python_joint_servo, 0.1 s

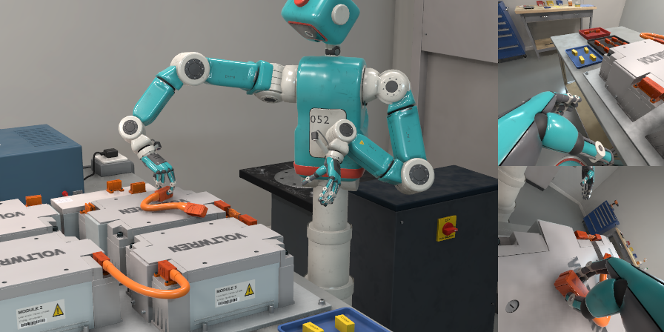R joints -55 128 -18 68 -152 -67 -139, 281 -355 1006, 2 6 -100, 36 93 7, 15, tips 8 19 81, 15 43 83, 5 44 82, -6 27 38, -14 27 34. L joints 18 23 -65 144 -15 -104 128, 242 -7 1020, 34 -66 -67, -70 -66 29, 63, tips 10 8 81, 14 -69 82, 3 -70 83, -8 -70 80, -19 -69 68. Torso joints 474. Camera 2035 299 1588, -93 -24 -27, -25 97 0
right.servo_j([-0.965, 2.233, -0.313, 1.190, -2.646, -1.172, -2.418])
right.gripper.move(0.015)
right.move_thumb(0.008, 0.019, 0.081)
right.move_index(0.015, 0.043, 0.083)
right.move_middle(0.005, 0.044, 0.082)
right.move_ring(-0.006, 0.027, 0.038)
right.move_little(-0.014, 0.027, 0.034)
left.servo_j([0.306, 0.393, -1.132, 2.519, -0.260, -1.819, 2.237])
left.gripper.move(0.063)
left.move_thumb(0.010, 0.008, 0.081)
left.move_index(0.014, -0.069, 0.082)
left.move_middle(0.003, -0.070, 0.083)
left.move_ring(-0.008, -0.070, 0.080)
left.move_little(-0.019, -0.069, 0.068)
torso.move(0.474)

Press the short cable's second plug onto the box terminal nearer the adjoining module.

right.servo_j([-0.965, 2.233, -0.313, 1.190, -2.646, -1.173, -2.419])
right.gripper.move(0.000)
right.move_thumb(0.009, 0.034, 0.076)
right.move_index(0.014, 0.035, 0.079)
right.move_middle(0.004, 0.038, 0.079)
right.move_ring(-0.006, 0.028, 0.037)
